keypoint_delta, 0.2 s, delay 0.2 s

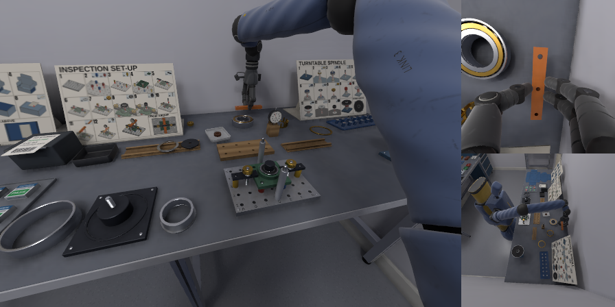R 99 257 851, -1 100 5, -17 -5 98, 20, tips 0 -22 175, 15 20 177, -15 21 177. Base. Head -3 34. Camera 316, 0 56 83, 100 0 0

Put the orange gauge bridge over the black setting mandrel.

R497451464499500514504502484t500508497i500494498m500494498 B500500500
